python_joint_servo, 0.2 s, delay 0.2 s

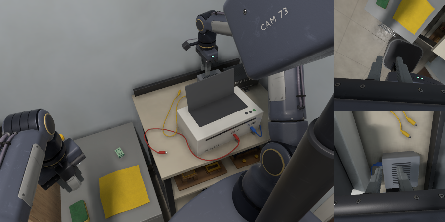R joints 13 39 7 67 -26 73 -77, 569 -341 174, 1 0 -100, 97 -23 1, 30. L joints -81 -18 -68 110 -36 85 36, 333 299 268, -2 1 -100, 26 -97 -1, 27. Torso joints 505. Base. Camera -61 205 825, 60 -32 -74, -54 -83 -9
right.servo_j([0.233, 0.676, 0.128, 1.166, -0.447, 1.271, -1.350])
right.gripper.move(0.030)
left.servo_j([-1.419, -0.311, -1.191, 1.919, -0.632, 1.486, 0.631])
left.gripper.move(0.027)
torso.move(0.505)
base.move(0.000, 0.000, 0.000)

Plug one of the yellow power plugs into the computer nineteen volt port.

right.servo_j([0.178, 0.717, 0.066, 1.115, -0.412, 1.271, -1.049])
base.move(0.000, 0.000, 0.001)
